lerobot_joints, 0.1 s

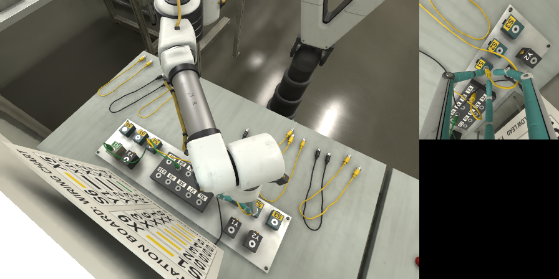R joints 89 20 -94 64 -90 84 -136, 637 -38 85, 1 0 -100, 100 0 1, 22, tips 0 -18 199, 15 9 200, -14 9 199. Torso joints 394. Base. Camera 772 -46 688, -40 -22 -89, -45 89 -2
{"j1.pos": 89.4, "j2.pos": 20.3, "j3.pos": -94.4, "j4.pos": 63.8, "j5.pos": -89.5, "j6.pos": 84.5, "j7.pos": -136.4, "grip.pos": 12, "thumb_x.pos": 0.0, "thumb_y.pos": -17.6, "thumb_z.pos": 199.5, "index_x.pos": 15.0, "index_y.pos": 8.9, "index_z.pos": 199.8, "middle_x.pos": -14.5, "middle_y.pos": 8.7, "middle_z.pos": 199.2, "t1.pos": 394.1, "forward.pos": 0.0, "left.pos": 0.0, "turn_left.pos": 0.0}

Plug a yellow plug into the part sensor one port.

{"j1.pos": 89.4, "j2.pos": 20.3, "j3.pos": -94.4, "j4.pos": 63.9, "j5.pos": -89.6, "j6.pos": 84.4, "j7.pos": -136.4, "grip.pos": 9, "thumb_x.pos": 0.0, "thumb_y.pos": -13.6, "thumb_z.pos": 199.5, "index_x.pos": 11.0, "index_y.pos": 6.4, "index_z.pos": 199.8, "middle_x.pos": -11.5, "middle_y.pos": 7.2, "middle_z.pos": 199.2, "t1.pos": 394.1, "forward.pos": 0.1, "left.pos": 0.0, "turn_left.pos": 0.0}
